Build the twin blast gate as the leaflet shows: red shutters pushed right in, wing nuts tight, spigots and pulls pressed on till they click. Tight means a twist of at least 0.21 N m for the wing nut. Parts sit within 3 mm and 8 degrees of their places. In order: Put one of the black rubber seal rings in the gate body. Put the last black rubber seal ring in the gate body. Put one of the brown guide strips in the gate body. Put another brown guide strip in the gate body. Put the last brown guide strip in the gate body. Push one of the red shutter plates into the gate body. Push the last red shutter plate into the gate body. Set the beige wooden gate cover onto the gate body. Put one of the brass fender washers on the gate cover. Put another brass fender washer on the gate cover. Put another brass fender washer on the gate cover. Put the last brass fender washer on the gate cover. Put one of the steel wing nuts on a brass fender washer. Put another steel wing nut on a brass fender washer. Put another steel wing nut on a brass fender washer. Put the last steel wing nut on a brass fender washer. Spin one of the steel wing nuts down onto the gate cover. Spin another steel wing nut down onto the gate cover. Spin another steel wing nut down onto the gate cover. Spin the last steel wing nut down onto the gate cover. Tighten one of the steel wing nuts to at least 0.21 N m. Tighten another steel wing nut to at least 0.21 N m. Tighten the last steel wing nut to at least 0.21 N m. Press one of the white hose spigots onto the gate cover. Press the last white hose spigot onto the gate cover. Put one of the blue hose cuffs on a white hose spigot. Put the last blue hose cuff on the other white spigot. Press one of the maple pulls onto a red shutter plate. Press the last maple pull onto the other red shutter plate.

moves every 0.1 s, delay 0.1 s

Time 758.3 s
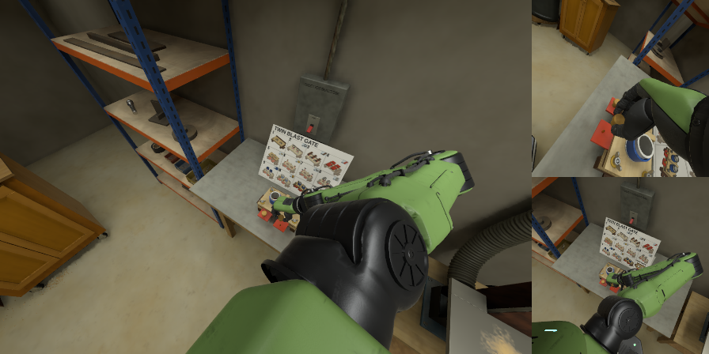C551 R514672333500600500418500557017t516531624i524563625m506563626r489543556e591577312 E451552

R500502500e500503499
R500509500e500510499
R500516500e500517500
R499520500e500522499
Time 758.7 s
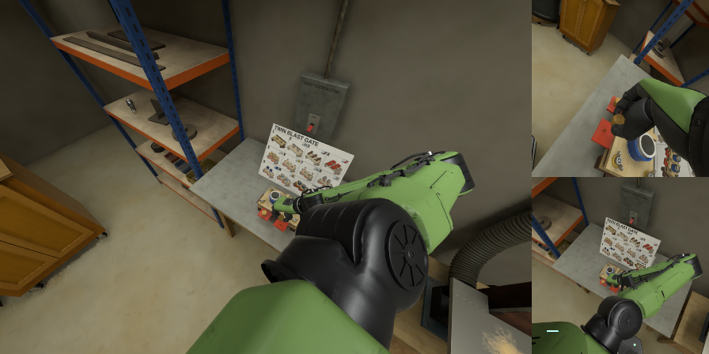C551 R515672333500600500418500557017t516531624i524563625m506563626r489543556e591577311 E451552

R499519500e500520501
R499512500e500513501
Re500505500
R500500499
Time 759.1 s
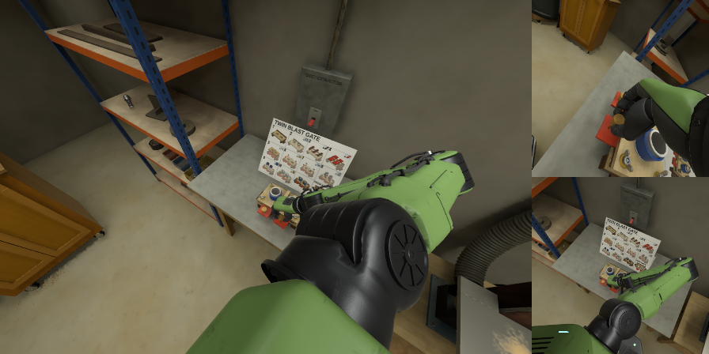C551 R514672333500600500418500557017t516531624i524563625m506563626r489543556e591577311 E451552

hold
hold
hold
R501501501
R501502501
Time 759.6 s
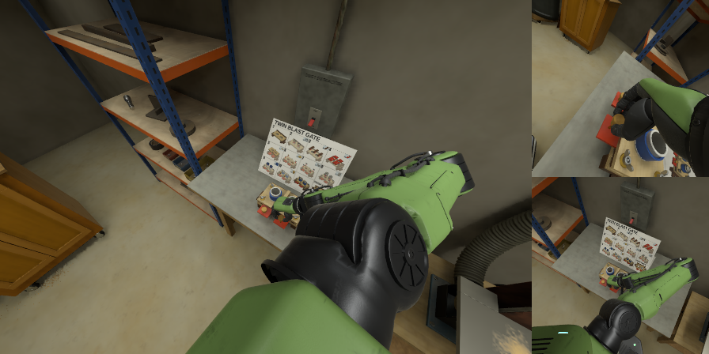C551 R515672333500600500418500557017t516531624i524563625m506563626r489543556e591577311 E451552

hold
hold
hold
hold
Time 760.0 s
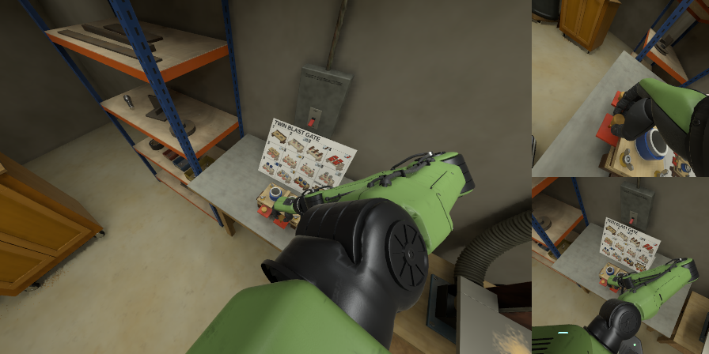C551 R515673334500600500418500557017t516531624i524563625m506563626r489543556e591577311 E451552

Rt500512497i498494499m500493498
hold
hold
R500502500e500502500
R500506500e500507500
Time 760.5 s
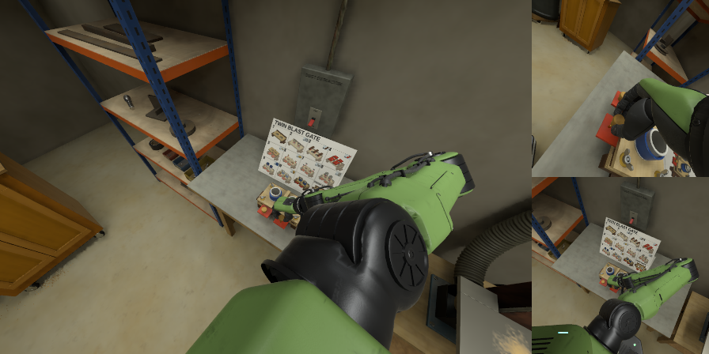C551 R515673334500600500418500557017t515530625i523562626m506563626r489543556e591577311 E451552

R500509500e500510500
R499508500e500508500
hold
hold
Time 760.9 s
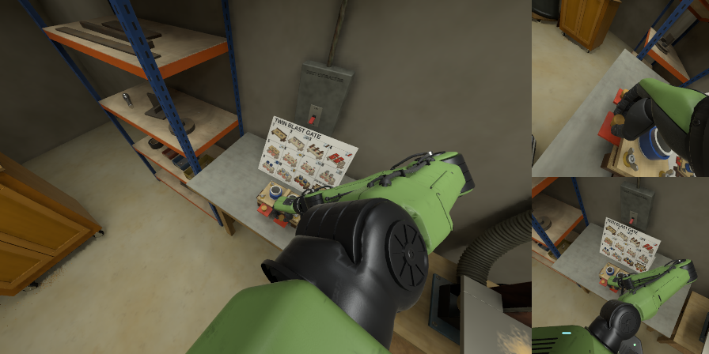C551 R515672334500600500418500557017t515530625i523562626m506563626r489543556e591577311 E451552

R500499499
hold
hold
R500501500
R500504500e501505498
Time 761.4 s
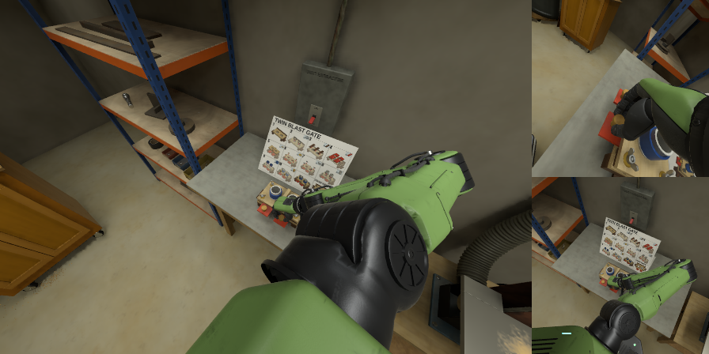C551 R515672333500600500418500557017t515530625i523562626m506563626r489543556e591577312 E451552

R500506500e500507499
Re500505500
hold
R500500500
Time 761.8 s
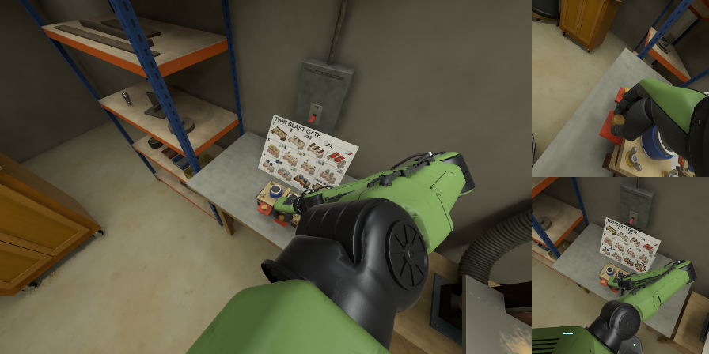C551 R515673334500600500418500557017t515530625i523562626m506563626r489543556e591577311 E451552

hold
hold
R500502500
R500506500e500506500
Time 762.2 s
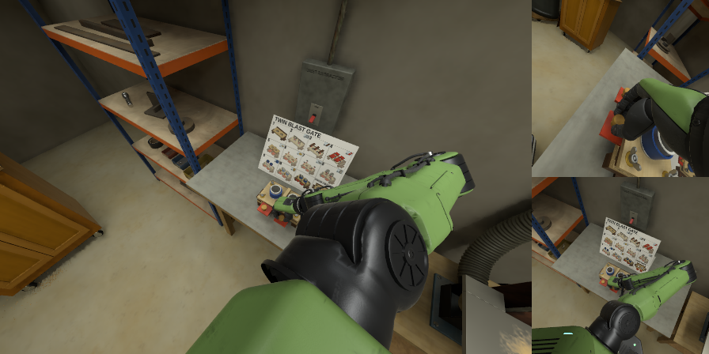C551 R515673334500600500418500557017t515530625i523562626m506563626r489543556e591577311 E451552

R499509500e500510500
R500508500t500514496i499494498e500509499
Rt501517495
Rt500510497
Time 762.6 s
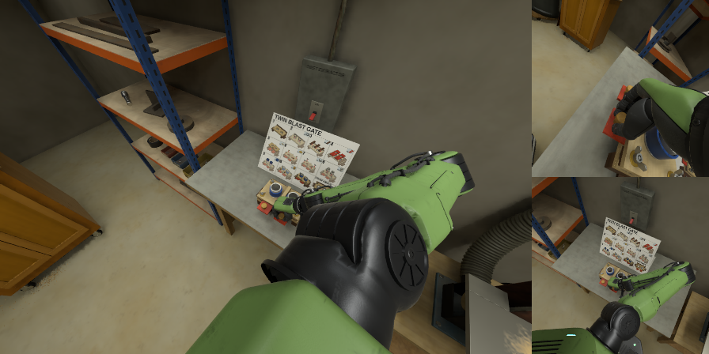C551 R515672333500600500418500557012t515534624i523560625m506561625r489543556e591577312 E451552

hold
Rt500511497i500494498m500494498
Rt500508497i500496498m500496498
Rt500506498i500497499m500497499
